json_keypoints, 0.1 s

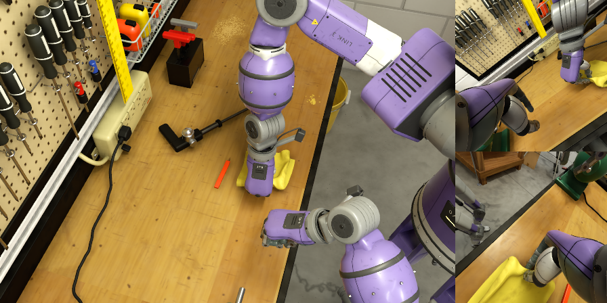R 261 -341 22, -26 -32 -91, 58 70 -41, 0, tips 14 31 124, 18 46 124, 6 45 63, -10 44 55. L 346 -148 140, 6 -7 -100, -67 73 -9, 10, tips 15 -29 124, 15 -64 125, 7 -44 74, -10 -40 66. Camera 644 217 1062, -27 -54 -80, -88 47 -2
{"right": {"points": [292.1, -302.6, 131.5, 255.4, -348.0, 26.2, 267.0, -333.9, 18.0], "thumb": [14.3, 30.8, 124.0], "index": [17.5, 46.0, 123.9], "middle": [6.5, 45.1, 62.8], "ring": [-10.0, 43.6, 55.5]}, "left": {"points": [338.9, -140.2, 259.4, 336.3, -137.1, 138.5, 356.5, -159.3, 141.3], "thumb": [15.3, -28.9, 124.3], "index": [15.0, -64.4, 125.1], "middle": [6.6, -43.6, 74.5], "ring": [-9.9, -40.5, 65.8]}}

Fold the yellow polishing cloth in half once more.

{"right": {"points": [291.9, -302.6, 131.5, 255.3, -348.1, 26.1, 266.9, -334.0, 17.9], "thumb": [15.3, 34.8, 123.0], "index": [17.5, 46.0, 122.9], "middle": [6.5, 44.1, 64.8], "ring": [-10.0, 42.6, 57.5]}, "left": {"points": [339.1, -140.1, 259.5, 336.7, -137.2, 138.7, 356.6, -159.0, 141.4], "thumb": [15.1, -28.8, 123.9], "index": [14.7, -64.3, 125.0], "middle": [6.5, -43.8, 74.6], "ring": [-9.9, -39.9, 65.6]}}
